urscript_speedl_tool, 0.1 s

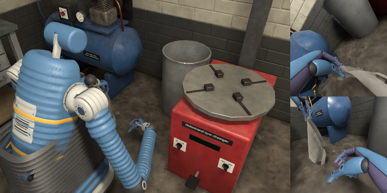R -127 1385 1363, -76 64 14, 16 -2 99, 50, tips 15 9 144, 24 74 142, 6 74 142, -9 31 70. L -334 1211 1565, -4 99 15, -55 11 -83, 0, tips 13 -39 144, 25 -48 144, 4 -47 141, -10 -36 57. Camera 1584, -1 62 78, 100 1 0

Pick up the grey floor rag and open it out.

speedl(in_tool([0.005, -0.008, 0.008, -0.07, 0.18, 0.12]), a=5) # right
rq_move(145) # right
set_thumb([0.000, 0.000, 0.000]) # right
set_index([0.000, 0.000, 0.000]) # right
set_middle([0.000, 0.000, 0.000]) # right
set_ring([0.000, 0.000, 0.000]) # right
speedl(in_tool([-0.023, 0.041, -0.075, -0.03, -0.06, -0.11]), a=5) # left
rq_move(255) # left
set_thumb([0.000, 0.000, 0.000]) # left
set_index([0.000, 0.000, 0.000]) # left
set_middle([0.000, 0.000, 0.000]) # left
set_ring([0.000, 0.000, 0.000]) # left
